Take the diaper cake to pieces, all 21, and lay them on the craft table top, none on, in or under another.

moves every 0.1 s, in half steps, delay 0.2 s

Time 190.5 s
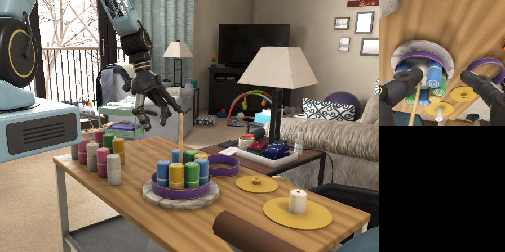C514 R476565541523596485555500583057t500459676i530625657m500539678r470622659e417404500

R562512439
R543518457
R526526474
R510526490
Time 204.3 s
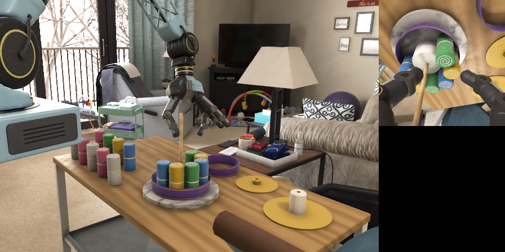C514 R503568525508595470597500525057t500459676i530625657m500540678r470624657e434414507

R504524495
R500514500
hold
hold
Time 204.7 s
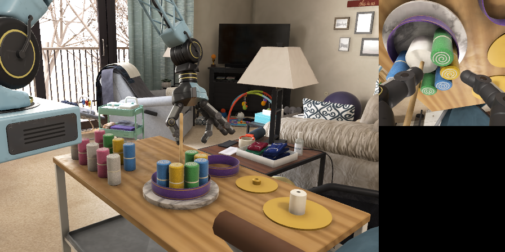C514 R506573522508595470597500525057t500459676i530625657m500540678r470624657e438416508

R500500500
hold
R500502500
R500510500
R499520502
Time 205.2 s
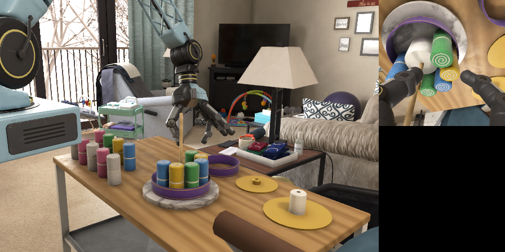C514 R506574522508595470597500526057t500459676i530625657m500540678r470624657e438416509

R499530502
R499534502
R500538500
R500536500
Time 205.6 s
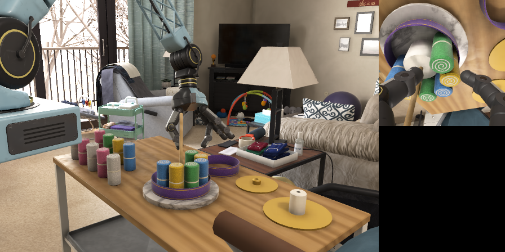C514 R505578523508595470597500526057t500459676i530625657m500540678r470624657e439418510

R501532498
R500524500
R500516500
R499512502
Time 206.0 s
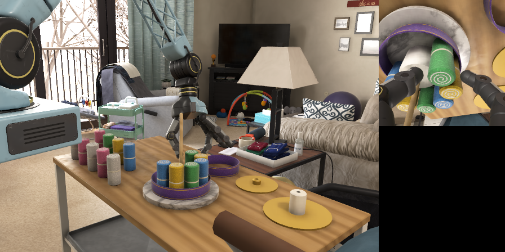C514 R506585523508595470597500526057t500459676i530625657m500540678r470624657e441423514

R500506500
hold
hold
hold
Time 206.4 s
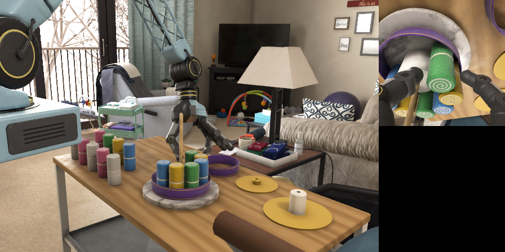C514 R505587523508595470597500526057t500459676i530625657m500540678r470624657e442425515

Rt500501500m500499500
Rt500504500m500496500
Rt500505500m500495500
Rt500505500m500495500
Rt500505500m500495500
Rt500505500m500495500
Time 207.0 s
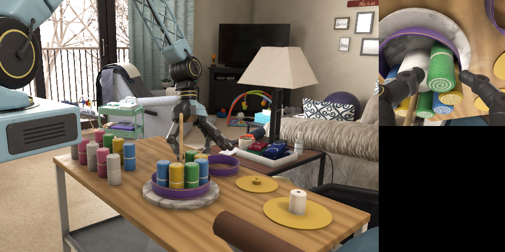C514 R505587523508595470597500526051t500462676i530625657m500536678r470624657e442425515

Rt500505500m500495500
Rt500505500m500495500
Rt500501500m500499500
Rt500503499i500499501m500495499r500499501
Rt500507498i500493506m500489497r500493506
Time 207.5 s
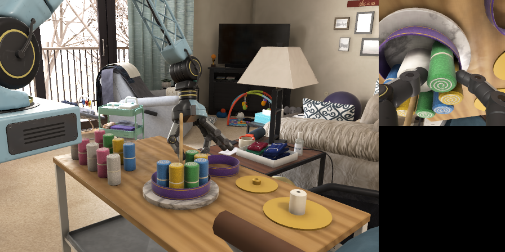C514 R505587523508595470597500526040t500467676i530625657m500531678r470624657e442425515

Rt500510497m500484495
Ri500492506r500492506
Rt500510497i500492506r500492506
R500498500i500492506m500485496r500492506
R500492500i500492505r500492505
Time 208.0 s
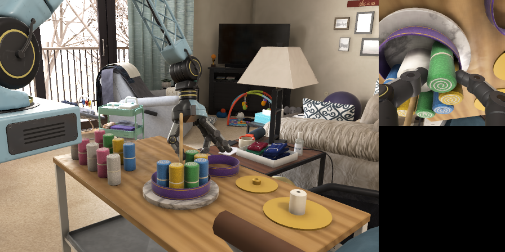C514 R505587523508595470597500526038t500468676i530617663m500529678r470616664e442425515

R500484500i500492505r500492505
R500472500i500492505r500492505
R500462500i500492505r500492505
R502450501i500492505r500492505
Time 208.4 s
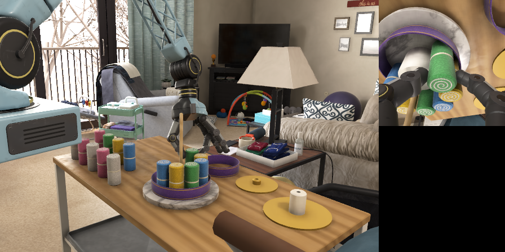C514 R505585523508595470597500526037t500469676i530607670m500529678r470607670e442424514

R502438501
R502426501
R499418502
R489414502
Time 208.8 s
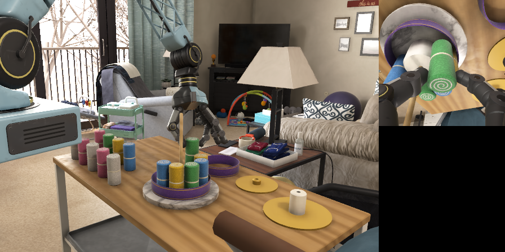C514 R506574523508595470597500526037t500469676i530599675m500529678r470599675e439418510

R474422506
R451446516
R430472528
R414492537
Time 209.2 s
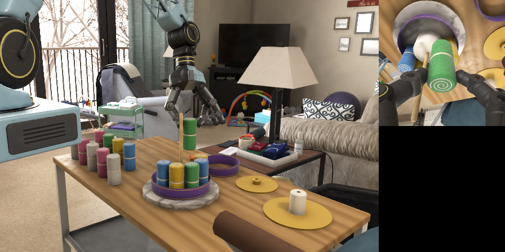C514 R502558524508595471597500526037t500469676i530598676m500529678r470598676e433408501

R407496539
R406498541
R405498542
R405498542
